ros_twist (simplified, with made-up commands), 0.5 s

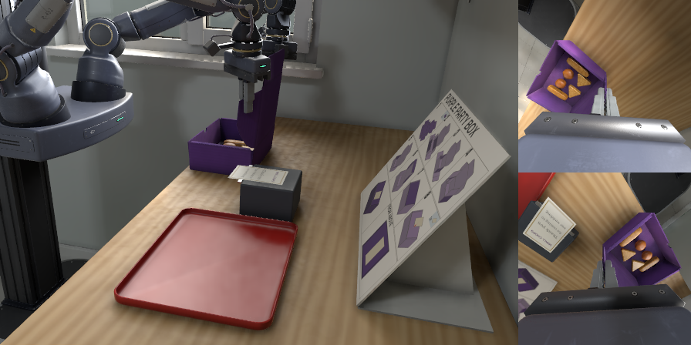R 608 -113 187, 0 12 -99, -80 60 7, 2. L 610 178 185, 0 -11 -99, 80 60 -7, 2. Base. Camera 865 -1086 437, -20 90 -38, 97 24 5

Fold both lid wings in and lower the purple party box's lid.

right_twist: {linear: {x: -0.048, y: 0.045, z: -0.003}, angular: {x: -0.06, y: -0.16, z: -1.36}}
right_gripper: {position: 0.004}
left_twist: {linear: {x: -0.048, y: -0.048, z: -0.005}, angular: {x: 0.04, y: -0.18, z: 1.38}}
left_gripper: {position: 0.004}
cmd_vel: {linear: {x: 0.000, y: 0.000}, angular: {z: 0.000}}
